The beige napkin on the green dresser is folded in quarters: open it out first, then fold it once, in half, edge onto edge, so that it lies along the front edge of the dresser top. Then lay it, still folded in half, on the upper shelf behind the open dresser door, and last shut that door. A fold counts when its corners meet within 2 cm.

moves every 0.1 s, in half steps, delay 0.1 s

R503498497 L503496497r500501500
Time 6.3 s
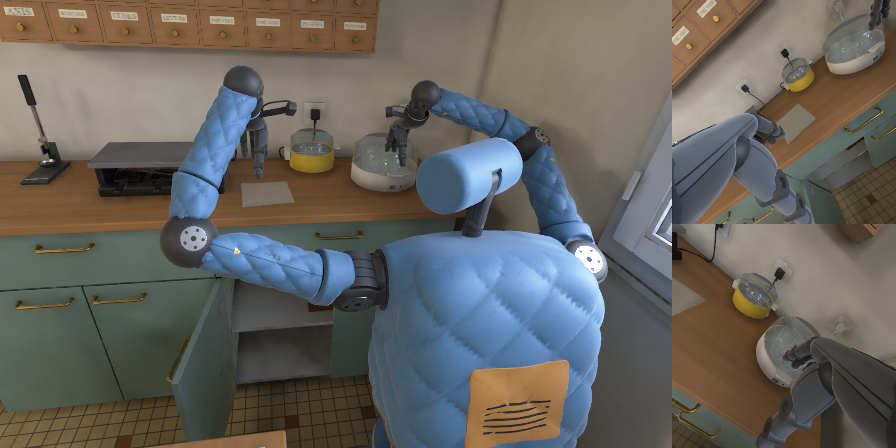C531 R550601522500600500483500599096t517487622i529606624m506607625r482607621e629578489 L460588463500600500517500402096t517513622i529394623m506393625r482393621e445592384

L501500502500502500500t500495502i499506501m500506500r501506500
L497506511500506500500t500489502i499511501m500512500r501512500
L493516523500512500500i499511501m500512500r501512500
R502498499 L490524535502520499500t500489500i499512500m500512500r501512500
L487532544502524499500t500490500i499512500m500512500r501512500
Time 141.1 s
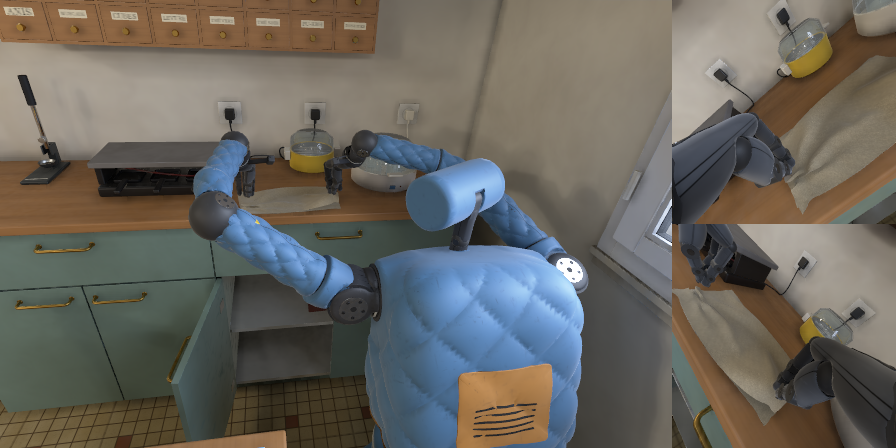C531 R503631523495600507445491583000t515543624i524550625m506551625r487547621e596603490 L441631512499600506514506401000t515457623i524451624m506452625r487452621e449594408

R503438491508494506500e502466480 L508438491508500500500
R505440490506494505500 L508440491509500501500t502501501i500498500m500497499r500496500
R506452492506494505500 L506450492507500502500
R505464494 L506464494t501500500i500498500m500497500r500497500
R503480497 L505480496502500499500m500499500
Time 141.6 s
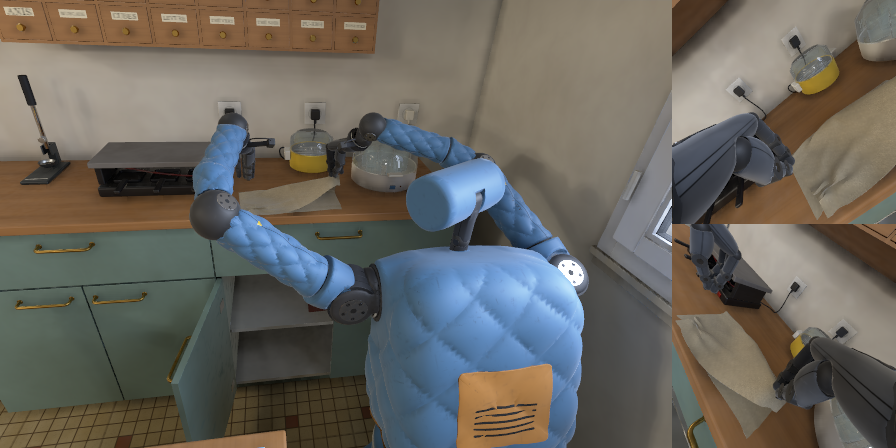C531 R504616522490599513441483579000t515543624i524550625m506551625r487547621e599595486 L442617511498599513514513402000t516457623i524448625m506449625r487449621e450592405

hold
L501496497t501499499
hold
R503498497 Lt501498499i500502500
hold
Li500501499
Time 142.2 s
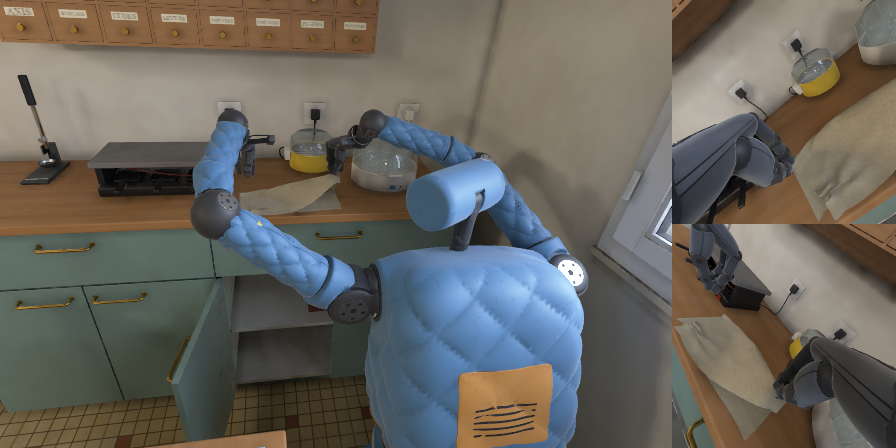C531 R504615521490599513441483579000t515543624i524550625m506551625r487547621e598595485 L442615511499599514514514402000t516457623i524448625m506448625r487449621e451591405

Lt500499499
hold
hold
Li500501500
hold
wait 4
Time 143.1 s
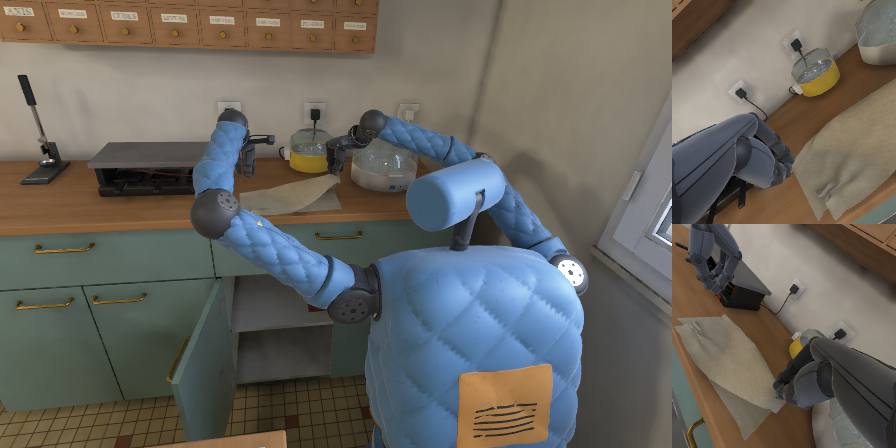C531 R504615521490599513441483579000t515543624i524550625m506551625r487547621e598595485 L442616511499599514514514402000t515457622i524447625m506449625r487449621e451591405

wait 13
R503512501500502500500 L504512492505500503500
R503528503497504499500 L506528486509498503500
R504546505494508495500 L508546479516496503500
R504556507492510494500 L511556476522496504500e481544445
R503558503491510492500 L513560475525496505500
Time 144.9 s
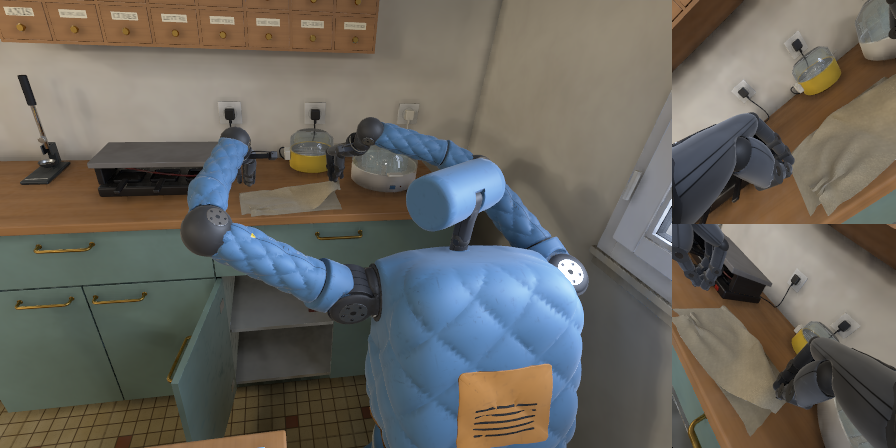C531 R504623523492599510444487582000t515543624i524550625m506551625r487547621e598597487 L443624508496597523515523404000t515457622i524447625m506449625r487449621e448596399

R505554503492512494500 L512554477525498505500
R503546501492510496500 L510546480520500504500
R503540503494508495500e481516500 L508536485516500503500
R502532508497506497500 L505526490509500501500
R501528510497504499500 L504518492
